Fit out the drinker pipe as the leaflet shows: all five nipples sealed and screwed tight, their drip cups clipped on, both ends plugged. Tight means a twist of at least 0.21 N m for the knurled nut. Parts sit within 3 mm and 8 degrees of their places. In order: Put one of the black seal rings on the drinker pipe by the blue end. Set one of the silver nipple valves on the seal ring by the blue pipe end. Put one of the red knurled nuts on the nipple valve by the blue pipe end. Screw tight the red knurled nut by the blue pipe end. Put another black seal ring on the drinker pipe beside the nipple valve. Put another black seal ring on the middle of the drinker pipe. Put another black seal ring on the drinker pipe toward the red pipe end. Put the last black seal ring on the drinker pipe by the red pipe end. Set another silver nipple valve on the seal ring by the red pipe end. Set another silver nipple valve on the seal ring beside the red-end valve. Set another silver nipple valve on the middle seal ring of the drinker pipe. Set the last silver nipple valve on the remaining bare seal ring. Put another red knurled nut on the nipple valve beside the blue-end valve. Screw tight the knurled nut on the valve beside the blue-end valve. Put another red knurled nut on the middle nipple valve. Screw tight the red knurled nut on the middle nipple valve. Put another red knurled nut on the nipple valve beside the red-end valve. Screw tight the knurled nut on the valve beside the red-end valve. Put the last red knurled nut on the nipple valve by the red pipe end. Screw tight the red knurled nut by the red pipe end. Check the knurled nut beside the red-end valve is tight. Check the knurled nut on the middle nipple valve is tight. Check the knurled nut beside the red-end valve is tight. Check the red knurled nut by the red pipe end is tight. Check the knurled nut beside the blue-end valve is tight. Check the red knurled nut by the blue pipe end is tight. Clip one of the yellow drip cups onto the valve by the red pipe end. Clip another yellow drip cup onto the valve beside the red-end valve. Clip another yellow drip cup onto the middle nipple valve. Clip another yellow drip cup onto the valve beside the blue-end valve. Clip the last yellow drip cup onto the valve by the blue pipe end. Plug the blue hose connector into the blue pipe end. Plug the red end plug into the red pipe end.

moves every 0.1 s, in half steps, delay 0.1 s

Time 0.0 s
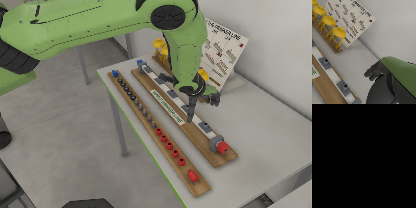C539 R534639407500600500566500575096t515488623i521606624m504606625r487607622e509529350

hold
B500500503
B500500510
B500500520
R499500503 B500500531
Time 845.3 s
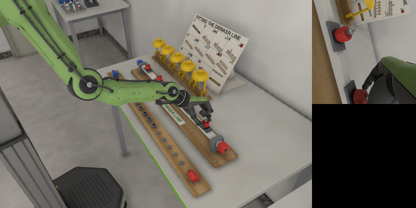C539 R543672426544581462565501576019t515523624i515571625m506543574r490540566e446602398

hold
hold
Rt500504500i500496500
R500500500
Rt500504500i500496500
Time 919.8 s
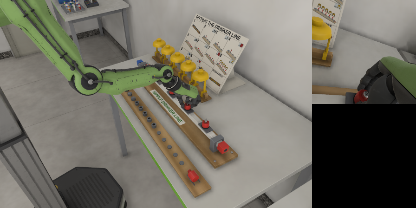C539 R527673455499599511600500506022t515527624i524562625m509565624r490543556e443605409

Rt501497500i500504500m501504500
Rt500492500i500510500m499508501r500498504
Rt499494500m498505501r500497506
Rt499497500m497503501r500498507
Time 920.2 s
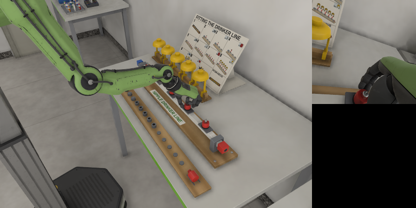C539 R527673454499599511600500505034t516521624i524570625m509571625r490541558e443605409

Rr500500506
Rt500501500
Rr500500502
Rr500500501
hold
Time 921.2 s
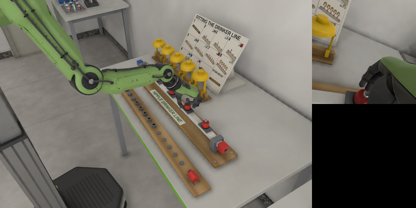C539 R527673455499600505599500513037t515521624i524573625m507573626r490540566e444605410

R499498503482474497500
R499500503482474497500
R499502503484474495500
R499502503486476494500
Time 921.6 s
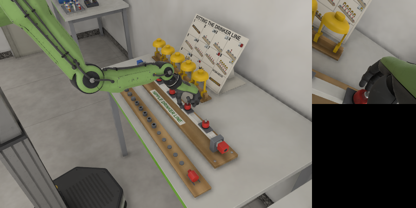C539 R527673454502600493595501531037t515521624i524573625m507573626r490540566e444604411

R496502501488478495500
R496500501490482495500
hold
R501500502497496499500
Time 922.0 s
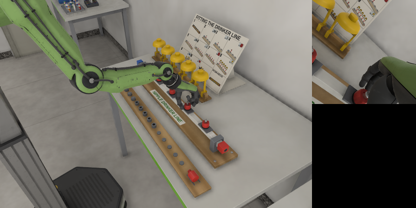C539 R527673454507599485590500545037t515521624i524573625m507573626r490540566e443605412

R501500502
hold
Rt500504500i500496500m500495500
Rt500505500m500494500
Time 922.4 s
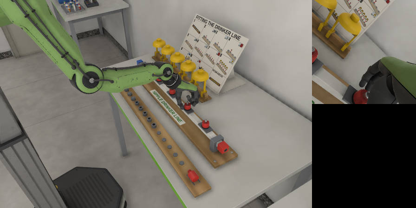C539 R527673454507599485589500545037t515521624i524573625m507573626r490540566e443605412

Rt500505500i500496500m500494500
Rt500504500i500496500m500494500
Rt500504500i500496500m500494500
Rt500499500i500496500m500494500
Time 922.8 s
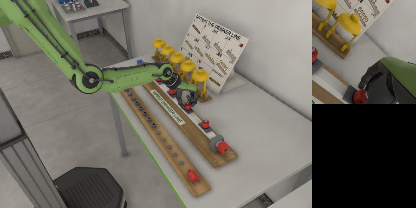C539 R527673454507599485589500545025t515526624i524567625m507565626r490540566e443605412

Ri500495500m499499499
hold
Ri499495500
Rt501514497i499495498m500492497r500500499
Rt502527492i498489496m500486495r500500497
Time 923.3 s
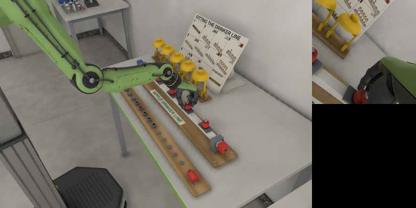C539 R527673455507599485589500545023t515525624i524563626m506564625r490540566e443605412

Rt504538484i497482492m499480491
R500498500503504501500t504536485r500500497
R500498500505510503500t503527490i497486495m500485494r500500497
R499498498508514504500t505531487i497484494m500484492
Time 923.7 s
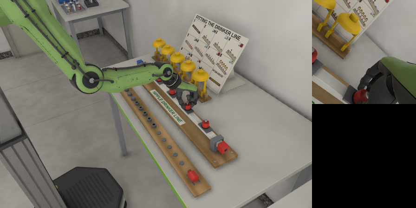C539 R527673455506599486590500544018t514528624i524562625m505561625r490540562e443605412

R501498497509516503500t506535484i497483493m500482491r500500497
R499498498509516503500t507538481i497481492m499480489
R501498497509518503500t508538482r500501497
R501498497509518503500m499479489
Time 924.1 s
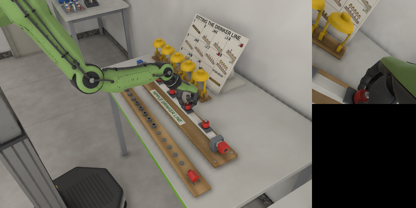C539 R527673455503600491594500534018t512529624i524562625m506562625r490541559e444605412

R501498497511518503500m499479490r500501498
R499498498511518503500
R499498498511518503500
R501498497511518503500t512538482r500502499
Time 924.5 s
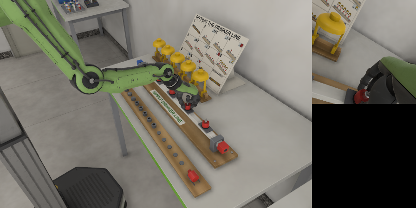C539 R527673455500600499597500522017t510529623i524561625m503562625r490542556e444605411

R501498497511518503500
R501498497511516503500
R501498497511516501500
R501498497509514501500
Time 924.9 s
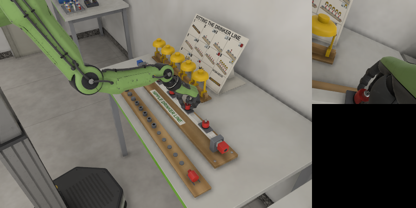C539 R527673454499600507599500511017t510530623i524561625m502561625r490544555e444605410

R502498499507510502500t514537482i496481492
R502498499504506501500
hold
hold
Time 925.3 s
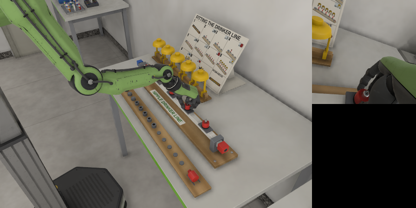C539 R527673454499599511600500506017t511529623i525561625m502561625r490544555e443605409

Rt510529489i497486494m503483492
Rt501510497i499495498m502495498
Rt496499500i500501500m500501500
Rt496498500i500502500m499502500
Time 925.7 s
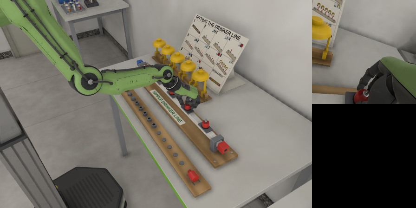C539 R527673454499599511600500505018t514528624i525561625m503562625r490544555e443605409

Rt497498499i500503500m499503500
Rt498497499i500504500m499504500
Rt501491499i499510500m501511500r500498504
Rt503492500m503509500r500499505
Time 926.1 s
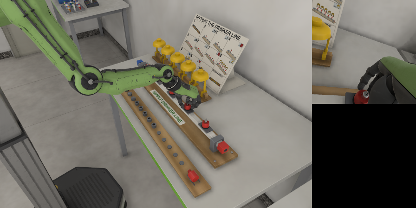C539 R528673454499599511600500505027t511524623i525566625m502566625r490544556e443605409

Rt503496501i499507500r500499505
Rt502500501m503502500r500499505
Rr500499505
Rt501501500r500499504
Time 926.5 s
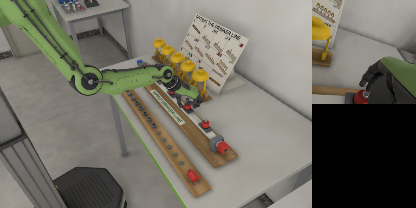C539 R528673454499599511600500505041t514518624i524574625m505574625r490541563e443605409

hold
Rr500499501
hold
R500498500
R500482500
R498466501497500499500
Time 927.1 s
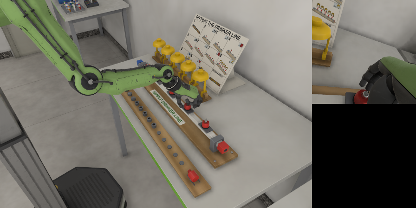C539 R527673454499599511600501505041t515519624i524574625m506574625r490540566e443605409

R497452505494496500500
R495450510489490499500
R490460522487480500500
R481480533487474500500
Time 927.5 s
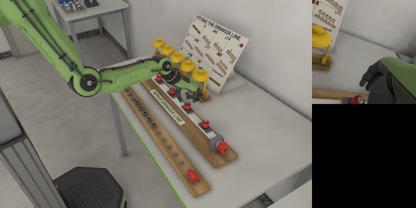C539 R527664455499600508600500508041t515519624i524574625m506574625r490540566e443605408

R479492540489470497500
R478498538489470497500
R481502533489470497500
R481502533488470495500
